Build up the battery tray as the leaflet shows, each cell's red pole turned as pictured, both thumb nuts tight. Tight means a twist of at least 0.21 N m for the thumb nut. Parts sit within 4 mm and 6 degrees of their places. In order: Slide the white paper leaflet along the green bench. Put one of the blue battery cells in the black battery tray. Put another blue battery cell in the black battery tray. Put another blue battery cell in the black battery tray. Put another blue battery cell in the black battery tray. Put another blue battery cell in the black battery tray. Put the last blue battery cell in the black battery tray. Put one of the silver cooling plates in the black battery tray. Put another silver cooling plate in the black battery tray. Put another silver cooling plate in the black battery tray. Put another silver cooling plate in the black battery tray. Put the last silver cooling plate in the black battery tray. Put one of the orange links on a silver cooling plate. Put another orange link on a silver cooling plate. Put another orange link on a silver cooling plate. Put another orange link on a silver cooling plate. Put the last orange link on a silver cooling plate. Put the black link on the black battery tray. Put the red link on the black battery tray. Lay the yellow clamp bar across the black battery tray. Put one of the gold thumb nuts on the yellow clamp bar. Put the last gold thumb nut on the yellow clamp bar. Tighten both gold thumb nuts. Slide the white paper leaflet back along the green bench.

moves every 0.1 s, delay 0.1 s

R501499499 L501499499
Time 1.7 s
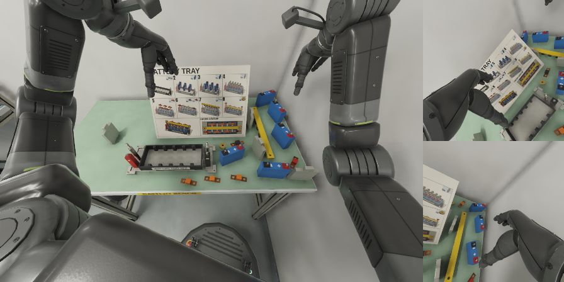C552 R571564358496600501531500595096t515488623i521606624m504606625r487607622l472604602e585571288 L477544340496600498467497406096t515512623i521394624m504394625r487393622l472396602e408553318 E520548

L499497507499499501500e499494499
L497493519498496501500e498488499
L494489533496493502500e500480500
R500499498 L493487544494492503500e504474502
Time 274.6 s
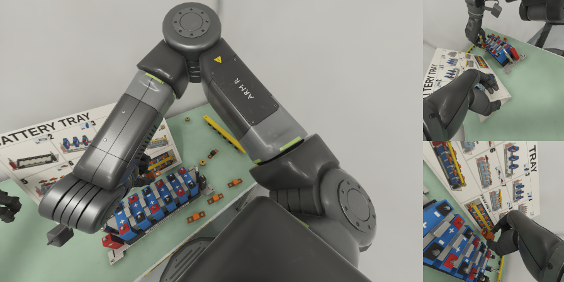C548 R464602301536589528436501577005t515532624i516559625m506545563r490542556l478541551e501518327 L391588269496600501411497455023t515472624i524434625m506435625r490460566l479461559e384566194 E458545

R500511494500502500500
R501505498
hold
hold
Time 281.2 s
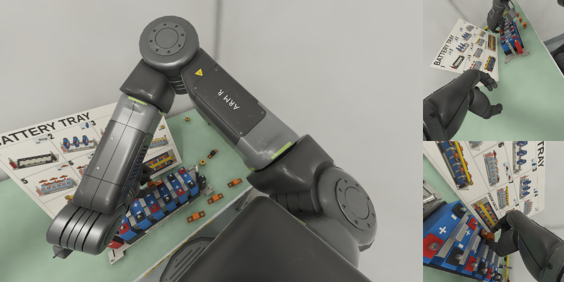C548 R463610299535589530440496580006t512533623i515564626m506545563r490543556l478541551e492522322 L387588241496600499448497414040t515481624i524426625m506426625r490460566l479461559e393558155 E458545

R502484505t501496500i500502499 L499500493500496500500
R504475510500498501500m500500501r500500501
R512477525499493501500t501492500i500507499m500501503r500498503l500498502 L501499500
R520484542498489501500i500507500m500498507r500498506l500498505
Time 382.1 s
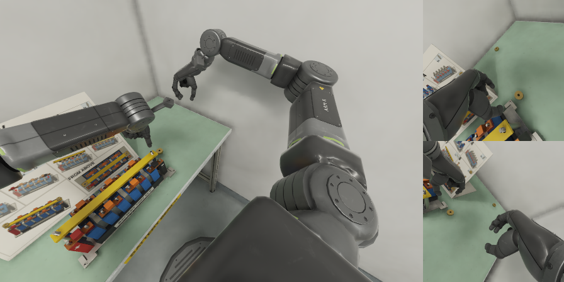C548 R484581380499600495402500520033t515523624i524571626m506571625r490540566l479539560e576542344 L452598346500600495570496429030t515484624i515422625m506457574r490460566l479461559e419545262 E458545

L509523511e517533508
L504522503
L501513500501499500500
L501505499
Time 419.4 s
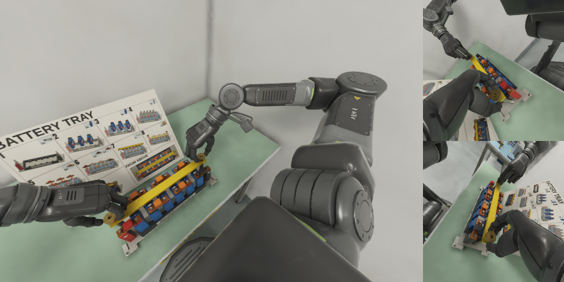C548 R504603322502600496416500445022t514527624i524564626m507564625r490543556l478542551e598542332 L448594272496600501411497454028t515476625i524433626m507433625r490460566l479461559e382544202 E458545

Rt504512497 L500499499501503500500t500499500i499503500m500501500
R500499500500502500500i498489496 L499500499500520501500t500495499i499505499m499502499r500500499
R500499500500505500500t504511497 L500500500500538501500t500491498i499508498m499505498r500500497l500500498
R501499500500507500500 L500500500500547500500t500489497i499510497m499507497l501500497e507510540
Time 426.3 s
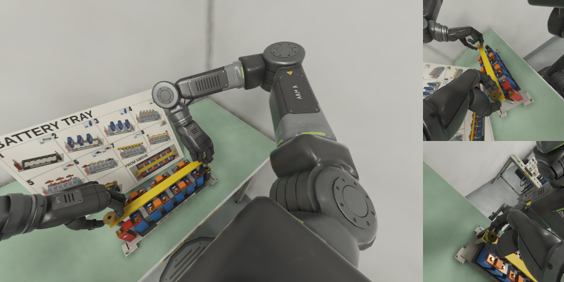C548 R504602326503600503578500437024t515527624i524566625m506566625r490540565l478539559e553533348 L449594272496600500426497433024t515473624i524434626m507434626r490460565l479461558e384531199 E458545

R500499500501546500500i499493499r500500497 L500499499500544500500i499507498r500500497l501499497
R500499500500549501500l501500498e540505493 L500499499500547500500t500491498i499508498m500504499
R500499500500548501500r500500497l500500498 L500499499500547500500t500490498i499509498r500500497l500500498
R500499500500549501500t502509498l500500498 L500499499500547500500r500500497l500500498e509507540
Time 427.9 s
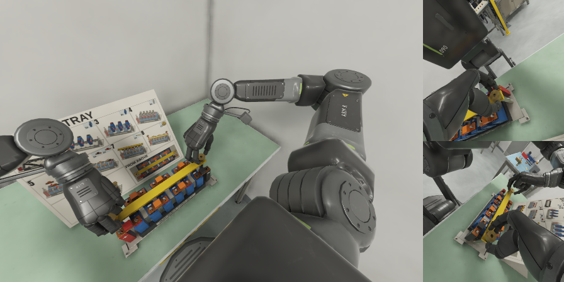C548 R505603323504600498441500419030t515524624i525569626m507570625r490541558l478540553e590542337 L444595273500600504426497567030t515476624i524432626m506431625r491460558l479460553e391542230 E458545

R500498498500451500500t500495500r500499506l500501504 L501498499500453500500i499494499m501494500e486495460
R500499499500451500500t500504500i500498500m500498500r500499506l500500505 L501499499501453500500t500496500i499505499m501502500r499500506l500500505
R500499499500452500500t500506500i500496500m500495500e456490512 L500499499501453500500t500492500e491489459
R500499499500452500500i500496500 L500498498501453499500t500493500i500505500m500505500
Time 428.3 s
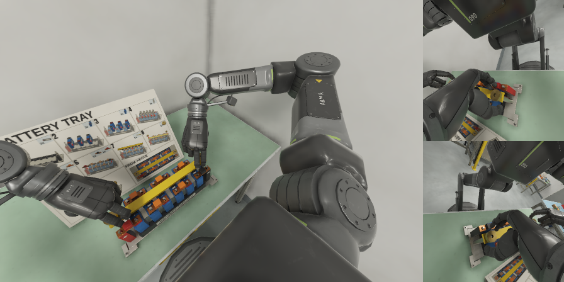C548 R505603324504600500508500400044t515518624i524577625m507577625r490540564l478540557e572536345 L446594272496600502400496506045t515483625i524424625m506423625r490460564l478461558e385541215 E458545

R500499498501453500500t500504500i500495500m500495500e461492506 L501498498501454499500t500495500i500504500m500505500
R500500498501454500500t500503500i500495500m500495500 L501499499501456500500t500496500i500504500m500505500e502474474
R500499499500467500500t500503500m500495500 L501498499501469500500t500496500i500504500m500505500e505474486
R500499500500485499500t500503500i500496500m500495500 L501498499500485499500t500495500i500504500m500505500
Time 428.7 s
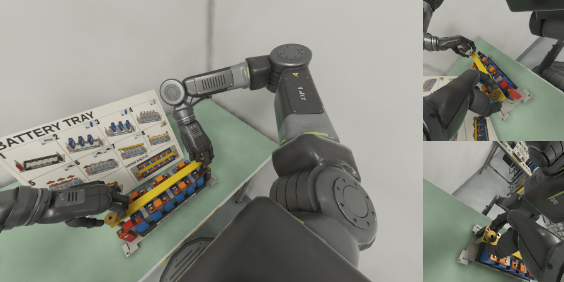C548 R504603326503600503569501428032t515524624i524571625m507570625r490540566l478539559e556534348 L448595272495600500418496443030t515475625i523431625m507429625r490460566l478461560e384533201 E458545

Rt500503500i500496500m500495500 Lt500495500i500504500m500505500
Rt500503500i500496500m500499500 L501499500500500500500t500500499i500502500m500505500
Rt500504500i500495500 Lt501495499m500501500
R501499499500514501500t500502500i500499500m500497499 L500500499500514501500t501490497i500503499m500502498r500499498l501500498e497514505
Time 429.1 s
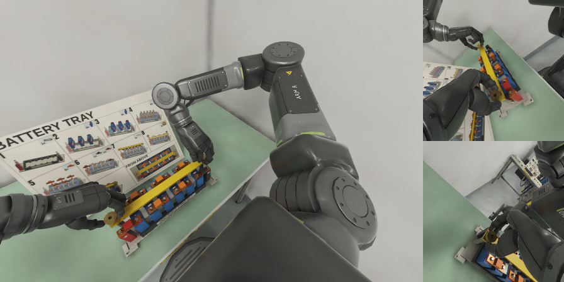C548 R504603327503600503578500438026t515526624i524567625m507567626r490540566l478539559e553533348 L449594272496600500426497433025t515474625i524433626m507434626r490460566l478461560e385530200 E458545

R500499499500533501500t501506498i499497499m499494498r500500498l500500498e523503498 L500500499500532500500t501488497m500502498r500500497
R500500500500546500500t501507498r500500497l501500497 L500500499500544500500t500491498m500503498l501500497
R501499500500549500500e538506494 L501499499500547500500t500491498i499505499m500505499r500500497
R501499500500549500500t501507499i499496499r500500497l501501498 L501499499500547500500t500491498i499506499r500500497l501500498
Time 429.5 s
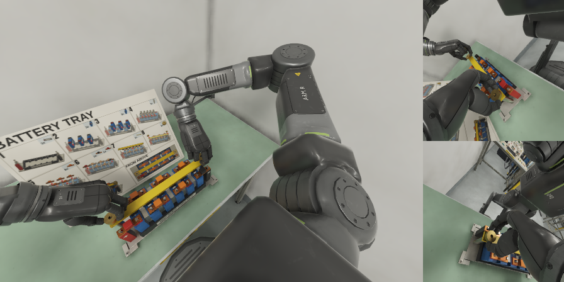C548 R505603326504600502548500413023t515528624i524567625m506566625r490540564l479539558e561534347 L448594272496600501407497465024t515471624i524432625m507433625r490460564l479461558e384537205 E458545

R501499499500548500500t502508498i499495498m500495498r500500497l501500498 L501499499500546500500r500500497l501500498
R501499499500549501500t502509498m500494498l500500498e546508484 L501500498500547500500t501490497r500500497l500500498
R501499499500548501500i499495499r500500497l500500498 L500500498500547500500t501489497m499505498l500500498e513505540
R500499499500548500500l500500498 L500499498500546500500r500499497l500500498
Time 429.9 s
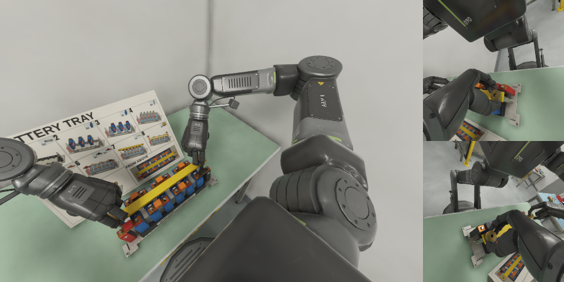C548 R505603324505600499479500402023t515528624i524567625m506566625r490540561l479540555e579538343 L445595272498600504405497531024t515472624i524434625m507433625r490460561l479460555e387543221 E458545

R500499499501549500500t501508498m500495499 L500499499500547500500t501489498i499504499r500500498e518496537
R500499499501548500500t500503499i500498499m500498499 L500500498500547500500t500495499i500502499m501502499r500500499e520492535
R500499499500547501500t499500500i500500499m500501500r500500501l500500501 L500499498500545501500t500501500i500499500m501499500r500500502l500500501
R500499499500521501500t500499500i500501500 L499500499500520501500m501498500
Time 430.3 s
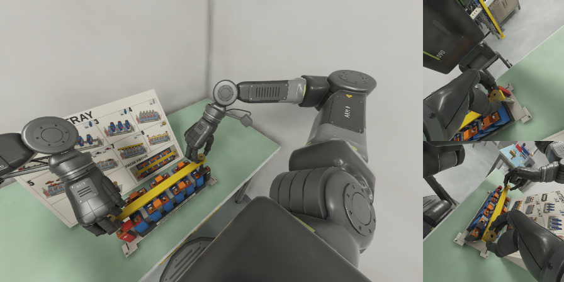C548 R505603322504600497422501438023t515528624i524567625m506565625r491540559l479540553e596544334 L444595274502600504445498584024t515473625i523434625m506434625r490460558l479460553e394542236 E458545

R500499499500483500500t500498500i500502500m500502500 L499500499500484501500t500501499i500498500m500498500r500500501e495499492
R498499499500459499500t500497500i500502500m500502500 L498500498500460501500t500501499i500497500m500497500
R498499498500452500500t500496500i500503500m500504500 L497500498500454500500t500503500i500496500m500496500e482498467
R499499498500452500500t500491500i500509500m500510500r500500502l500500502 L499499499501453500500t500509500i500491500m500491500r500500502l500500502
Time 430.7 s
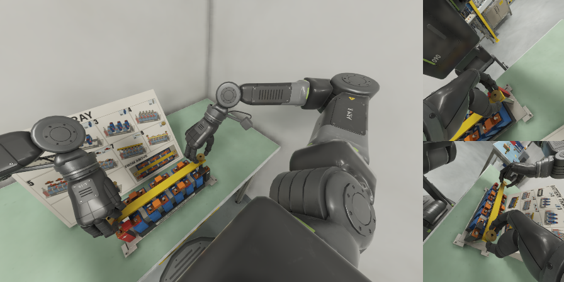C548 R504603322503600497427500432028t515526624i524570625m506568625r491540560l479540554e594543335 L444594273500600504440497580028t515475624i524432625m507432625r490460560l478460554e393542234 E458545

R500499498500451500500i500507500m500508500r500501504l500499504e456485520 L501498499501452500500e484495460
R501499498500451500500i500504500 L501499499500453500500
R500499499500452500500t500502500i500499500m501499500r499500504l500499504e454489515 L500499499500453500500t500497500i500501500m500501500r500500505l501500504
R500499499500452500500t501506500i500496500m501495500 L500499499501453500500t500494500i500505500m500505500
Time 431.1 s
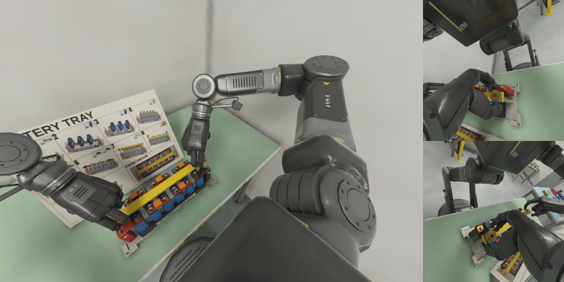C548 R505603324504600500488500401044t514518624i524577625m506577625r491540563l478539558e577537343 L446595272497600503403497524045t515483624i524423625m507423625r490460562l478460556e386540219 E458545

R500499499500452500500i500496500m500495500e457490509 L499499499501454500500e493486462
R500499499501453500500i500496500m500495500 L500499498501454499500t500496500i500505500m500504500l500500501
R499498499501453500500t500503500i500496500m500495500 L501498498501454500500t500497500i500505500m500504500e503471472
R500499499500465500500i500496500m500495500 L501498498501467500500t500497500i500505500m500504500e506470484
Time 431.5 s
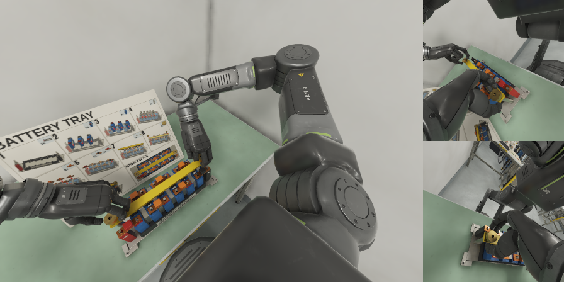C548 R505603326503600502555500416034t515523624i524573625m506572625r490540566l478539560e560533347 L448595272496600501409496458034t515477624i524428625m507428625r490460566l479461559e384535204 E458545

R501500499500484499500t500502500i500496500m500495500 L501498499501485499500t500497500i500505500m500504500
Rt500503500i500496500m500495500 Lt500497500i500502500m500504500
Ri500496500m500500499 Lt500497500i500499500m500504500
R500499500t500503500i500496500m500500499 Lt500497500i500499500m500505500
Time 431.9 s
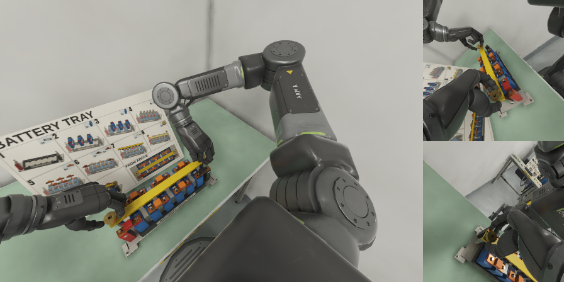C548 R504603327503600503578500438026t515526624i524568625m506567626r490540566l478539560e553533348 L449594272496600500426498433026t515474624i524433626m507433625r490460566l479461559e385527200 E458545

Rt500498500i500496500 Lt500499500i500502500m500501500
Rt500502500i499499500m500496500l501501499 Lt500495499i499505499m500502499r500499499l500500499
Rt500507499i499497499m500494499r500501498l501501498 L501499499t501491498i499507499m499504498r500500497l500500497
Rt501510498i499496499r500500497l501501497 Li499505499l501500497
Rt501510498m500494498 Lt501492498r500500497
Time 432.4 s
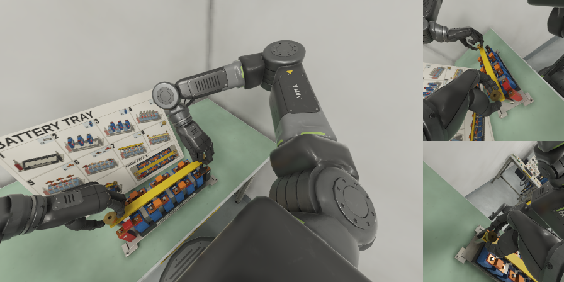C548 R504603327503600503578500437024t515527624i524566625m506566626r490540565l479539559e553533348 L449594272496600500426497433024t515473624i524434625m506434625r490460565l479461558e385527200 E458545

Ri499495499r500500497l501500497 Li500504499m500504499r500500497l501499498
Rr500500497 Lr500500497l500500498
R500499499500504500500m499493498l500500498 L501499500500504501500r500500497l500500498
R500499499500521501500r500501497l500500498e514501499 L501499500500520501500r500500497l500500498e495522508
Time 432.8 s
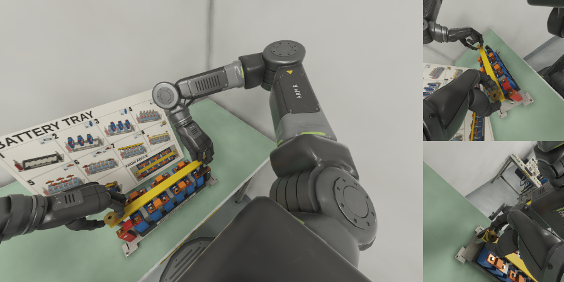C548 R504603327503600503578500437023t515528624i524566625m507566626r490540562l479540556e553532348 L449594272496600500425497433023t515473624i524434626m506435625r490460561l479460555e385527200 E458545

R500500500500539501500 L501500499500536500500
R500499500500547500500m500494498r500501497l500501498e536506496 L501500499499544499500t499492498r500499498l500499498
R500499499500548500500 L501499499500546500500t499491498i499504499
R500499500500548500500 L501499499500547500500t499490498i499505499l500499498
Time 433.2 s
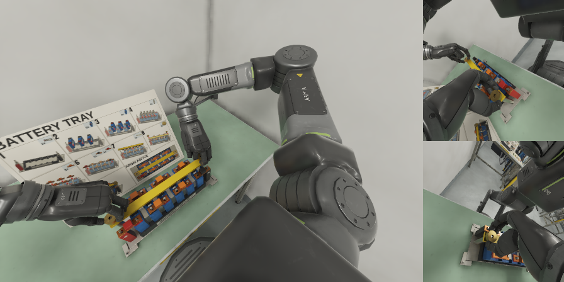C548 R505604326504600502542500409023t516528624i524566626m506566626r490541559l478540554e563535347 L448595272496600502405497470023t516473624i524435625m506435625r491460558l479460553e384537207 E458545

R500499500500549500500t499508497i499495498r500501498l500501498e543508487 L500500499500547500500t499489497m500505498r499499499
R500499500500549501500 L500500500500547500500l500499499e512506542
R500499499501549501500 L500499500500546500500r499499499
R500499500501548501500t499508498r500502499 L500499499500546501500r500499499e517499539
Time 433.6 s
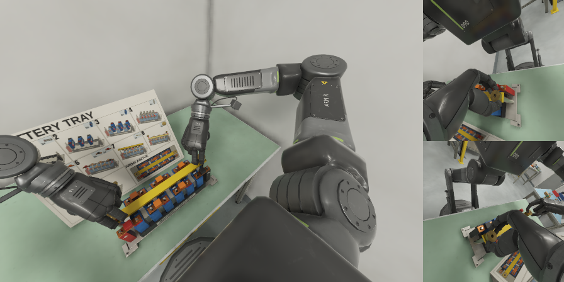C548 R505603324505600498473500404023t516528624i524566625m506566626r490542556l478541551e581538342 L445595272499600504407497537023t516473624i524435625m506436625r490459557l478459551e387542222 E458545

R499499500500549500500t499506499i499497499m500496498r500501500 L500499499500547501500t499492498i499504499m500503499
R499499500500549500500t500502500i500499500m500499500 L500499499500547501500t500498500i500501500m500501500e520497535
R499499500501540501500t500499500i500501500m500501500r500499500 L500499499500538500500t500501500i500499500m500499500r500501501
R500499499501505501500t500499500i500502500m500502500r500499500 L500499499500505501500i500498500m500498500
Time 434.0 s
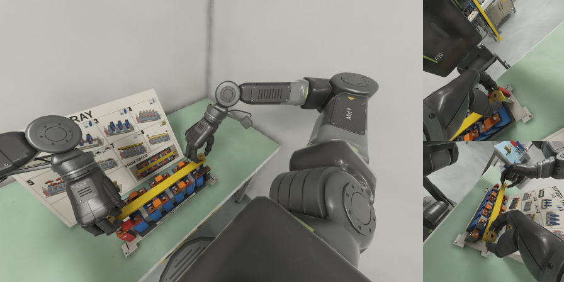C548 R505603322503600495417500444023t516528624i524567625m506566625r490543556l478542551e597545333 L444594274502600504450497586023t516474624i524435626m506436625r490458556l478458551e394542237 E458545

R500499499501471500500t500498500i500502500m500502500 L499500500500473501500t499501500i500498500m500497500e491499485
R499499498500455499500t500497500i500501500m500502500 L497500500500457501500t499501500i500497500m500497500
R498499498500452500500t500493500i500505500m500508500r500499502l500499501 L497500499500454500500t500506500i500493500m500493500r500500502l500501501e482498465
R500499498500451500500t500492500i500508500m500509500l500499504 L500500498500453500500t500508500i500490500m500490500l501502503
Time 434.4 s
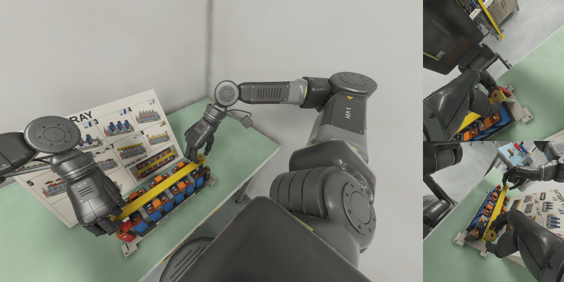C548 R505603322503600497431500427028t516526624i524570625m506569626r490542556l478542551e593543335 L444594273500600504433497574028t516476624i524432626m506433625r490459557l478458551e392542233 E458545

R500499499500451500500t500493500r500499506l500499503 L501499499500453500500r500500504l501502506e485495461
R500499499500451500500l501499505 L500499499501454500500r500501504
R500499499500452500500t499505500i500496500m500495499r500500507l501499506 L500499498501454500500t499494500i500506499m500504500r500501507l500501506
R499499498500452500500l501499505e456492511 L500499498500454500500e492489460
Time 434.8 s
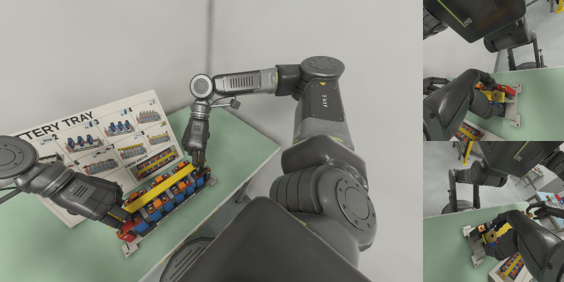C548 R505603324504600500496500400044t516518624i524577625m506577626r490540561l478540555e575538344 L446595272498600503401497516045t516483624i524423626m506423625r490459561l479461556e386541217 E458545

R499499498501452500500t500505500i500495500m500495500 L500499498500454500500i500506500r500500503l500500502
R500499499501452500500t500503500i500495500m500496500 L500499499501455500500t500495500i500504500m500505500e500477469
R501499499501457500500t500503500i500495500m500496500 L501499498501459500500t500496500i500504500e504470477
R501499499500473499500i500495500m500495500 L501498499501474500500t500496500i500505500m500505500
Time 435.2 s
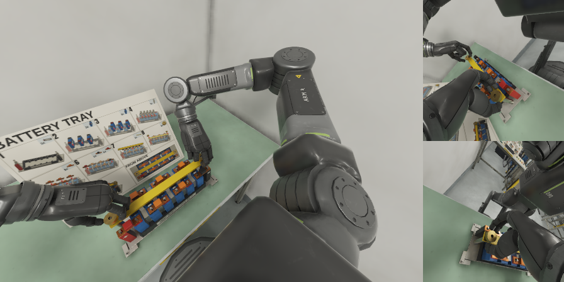C548 R504603326503600503561500421033t515523624i524571625m506571625r490541566l479539560e559535348 L449595272496600500412497452032t515476624i524430625m506429625r490460566l479461560e384534203 E458545

R500499500500490499500t500503500i500495500m500496500 Lt500496500i500505500m501505500
Rt500503500i500495500m500496500 Lt501500500i500504500m501505500
Rt500503500i499500500m501500500 L501499500500500500500i499500500m500505500
Rt500499500i499498500m500499500 Lt501495499i499501500m500501500
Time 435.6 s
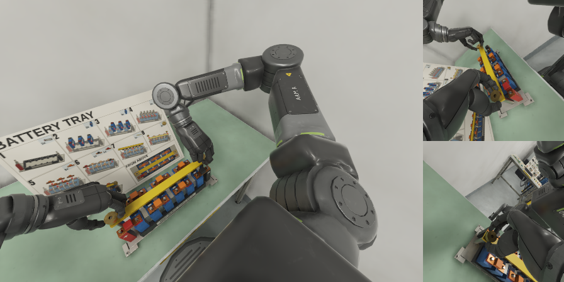C548 R504603327503600503578499438026t515526624i524567626m506567625r490541566l479539560e553534349 L449595272496600500426497433025t514475625i524435626m507434625r490460566l479461560e385529200 E458545

Rt501503499i499496499m500497499l500500499 Lt501489498i499503499m500501499r500499498l500500498
R500499499500503500500t501508498i499493498m500495498r500500497l500500497 L500500499500503500500t501485497i500506499m500503498r500500497
R501500499500519501500t501511498i499493498m500494498l501500497 L500500499500518500500r500500497l501500497e496519506
R501500500500537501500t501510498e528502497 L500499499500535500500i499506498m499505498r500500497
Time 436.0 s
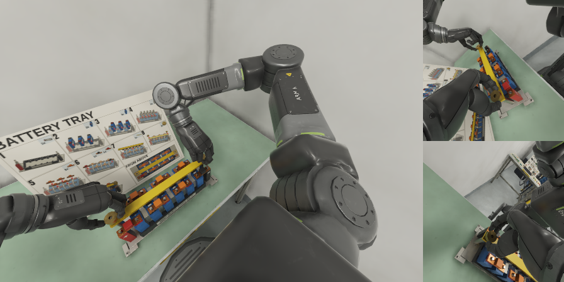C548 R504603326503600503576500434024t515527624i524566625m506567625r490541564l479539558e553534349 L449595272496600500423497436024t515473625i524435626m507435625r490460564l479461558e385529200 E458545

R501499500500547500500r500500497l501501498 L501499499500545500500i499507498r500500497l501499497
R500499500500549500500l500500498 L501499500500547500500r500500497
R500500499500549500500r499500497l500500498e543507490 L501499500500547500500r500500497l500500498
R500499499500549500500r499500497l500500498 L501499499500547500500r500500497l500500498
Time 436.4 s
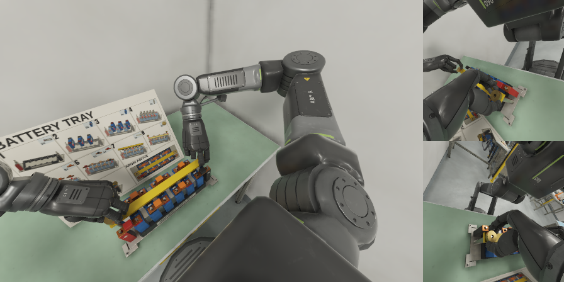C548 R505603325505600501519500402023t515528624i524566625m506567625r491541561l479539555e567537347 L447594271497600503400497494023t516473625i524435625m506435625r490460560l479460555e384539209 E458545

R500499500500548500500 L501499499500546500500e512506541
R500499500500548501500r500501497l500501498 L501499499500546500500t499487496r500499498l500499498
R500500499501548501500 L501499499500547501500e518500541
R500500499501548500500t501507499i499495499m500496499 L500499499500546501500t499490498i499505499m500503499e519493537
